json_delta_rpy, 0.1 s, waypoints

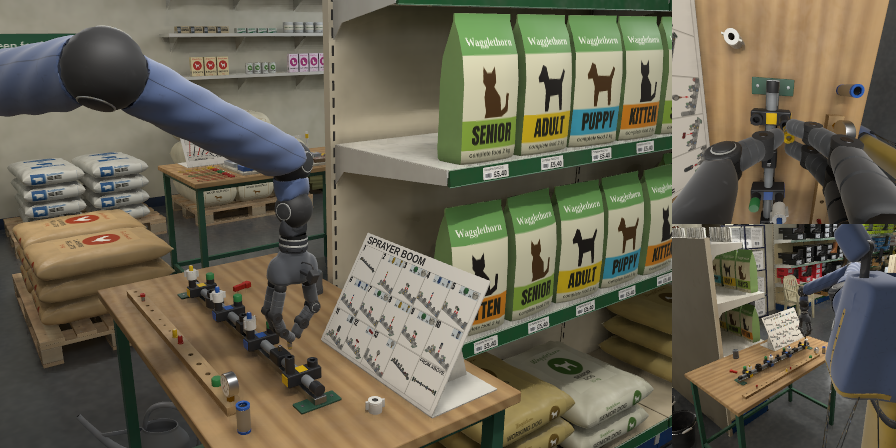R 201 -933 1003, -4 4 -100, -73 69 6, 0, tips 0 -11 177, 15 12 178, -15 12 179. Base. Camera -946 -1317 1584, 93 23 -28, 24 -97 -1

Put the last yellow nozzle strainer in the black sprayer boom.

{"arm": {"position": {"x": 0.3, "y": 0.7, "z": -1.9}, "rotation": {"roll": -0.2, "pitch": 0.0, "yaw": 0.0}, "thumb": {"thumb_x": 0.0, "thumb_y": 3.1, "thumb_z": -2.5}, "index": {"index_x": 0.0, "index_y": -2.4, "index_z": -1.5}, "middle": {"middle_x": 0.0, "middle_y": -3.3, "middle_z": -1.5}}, "base": {"forward": -0.1, "left": 0.0, "turn_left": 0.0}}
